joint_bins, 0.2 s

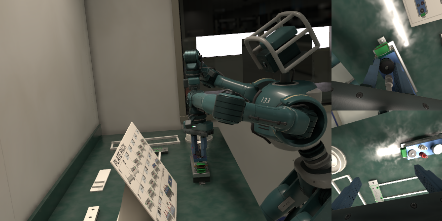R joints 108 42 -71 107 -66 115 -108, 379 -173 1038, 0 0 -100, 0 100 0, 110. L joints 111 31 -99 112 -73 85 129, 385 80 900, 0 0 -100, 77 -64 0, 29. Torso joints 256. Base. Camera 461 1409 1365, 3 -98 -21, -100 -1 -8

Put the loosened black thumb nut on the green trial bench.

128 128 128 128 128 128 128 255 134 126 122 127 132 124 206 0 128 128 128 128
